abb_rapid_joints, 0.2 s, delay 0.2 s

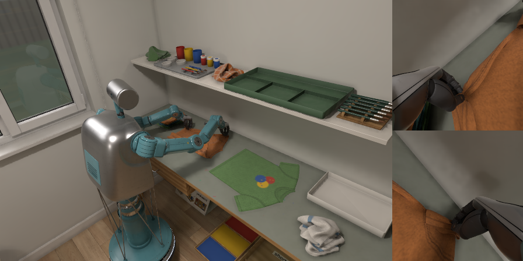R joints 73 7 -39 43 31 -54 9, 751 -148 832, 9 2 -100, 98 20 9, 0, tips 16 45 122, 21 55 125, 5 54 125. L joints 60 15 -43 77 15 -79 44, 661 145 816, 1 0 -100, -99 -13 -1, 0, tips 16 -42 121, 21 -57 124, 5 -57 123. Torso joints 234. Base. Camera -424 -1249 1875, 54 66 -52, 73 -68 -9
T_ROB_R: MoveAbsJ [73.1,7.5,-38.5,43.2,30.6,-54.4,9.3], vmax, fine, tool0;
T_ROB_R: g_MoveTo 0.0;
T_ROB_R: Set_thumb [15.9,44.7,121.8];
T_ROB_R: Set_index [20.7,55.2,125.1];
T_ROB_R: Set_middle [4.5,53.6,124.7];
T_ROB_L: MoveAbsJ [59.7,14.5,-42.6,77.0,15.3,-79.3,43.5], vmax, fine, tool0;
T_ROB_L: g_MoveTo 0.4;
T_ROB_L: Set_thumb [15.9,-41.8,121.1];
T_ROB_L: Set_index [20.9,-57.3,123.6];
T_ROB_L: Set_middle [4.5,-57.0,122.7];
Set_torso [233.5];
Set_base [0.0,0.0,0.0];

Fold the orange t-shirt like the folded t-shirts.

T_ROB_R: MoveAbsJ [73.2,7.4,-38.6,43.0,30.6,-54.4,9.2], vmax, fine, tool0;
T_ROB_R: Set_thumb [20.7,76.7,102.5];
T_ROB_R: Set_index [19.6,29.7,111.7];
T_ROB_R: Set_middle [4.7,41.3,117.9];
T_ROB_L: MoveAbsJ [59.0,14.8,-42.7,77.7,15.1,-79.4,43.8], vmax, fine, tool0;
T_ROB_L: g_MoveTo 0.0;
T_ROB_L: Set_thumb [20.2,-72.4,104.2];
T_ROB_L: Set_index [19.4,-32.8,112.5];
T_ROB_L: Set_middle [4.4,-46.2,118.9];
Set_base [0.0,-0.1,0.0];
